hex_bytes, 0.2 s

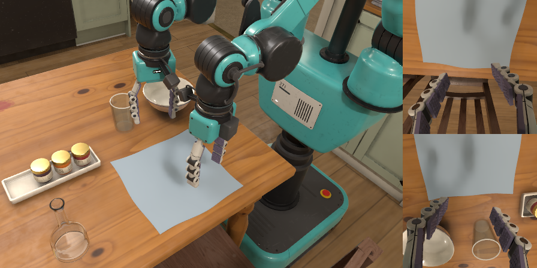R -67 535 634, 0 100 0, -94 0 -33, 74. L 56 541 477, 0 100 0, 59 0 81, 74. Camera 657, 6 68 73, 100 -9 0

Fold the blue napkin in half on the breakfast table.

8417F79138007F36095B78477E08E27F78189F95B7
